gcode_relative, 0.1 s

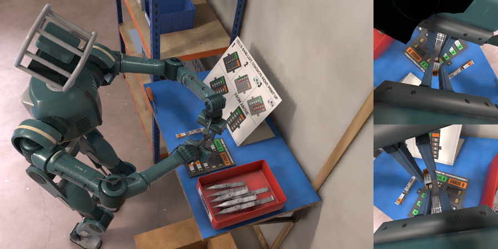R 563 120 92, 22 72 -66, 96 -29 0, 20. L 566 155 129, 0 0 -100, -97 26 -1, 15. Base. Camera 705 -771 1378, -16 60 -79, 94 32 6

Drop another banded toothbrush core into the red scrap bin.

T1 G91 G1 X8.6 Y-10.9 Z1.6 A0.0 B-0.1 C-2.2 S0.0
T2 G91 G1 X2.0 Y-1.0 Z0.3 A0.0 B0.0 C1.5 S0.5
